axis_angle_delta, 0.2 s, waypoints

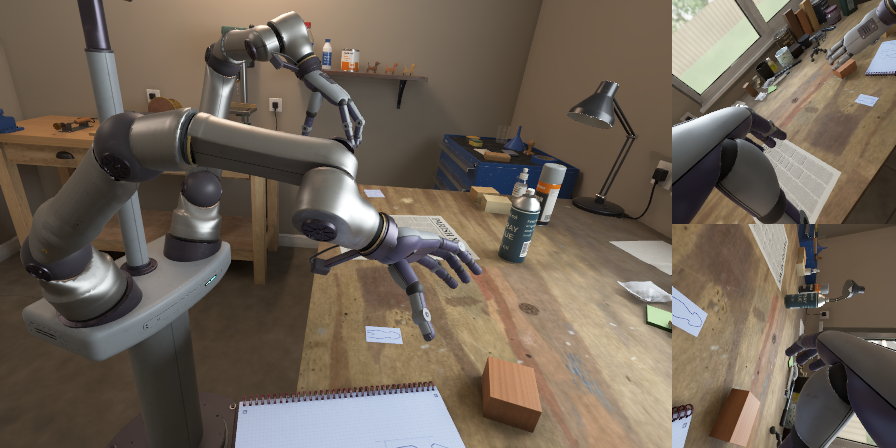R 752 -132 1037, 72 -12 -68, 19 98 3, 106, tips 17 -26 128, 30 127 130, 5 128 130, -19 129 126. L 421 195 1188, 0 0 -100, -100 0 0, 106, tips 17 12 136, 28 -115 137, 5 -116 138, -18 -116 134. Camera 735 -618 1365, -30 86 -41, 93 35 6

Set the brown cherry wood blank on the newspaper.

right position: 3.4 -0.6 -2.5; rotation: -0.50 -0.81 0.31 9.4; thumb: 0.0 -0.1 -0.1; index: 0.0 0.0 0.0; middle: 0.0 0.0 0.0; ring: 0.0 0.0 0.0
left position: 0.0 0.0 0.0; rotation: -0.59 0.74 -0.33 0.1
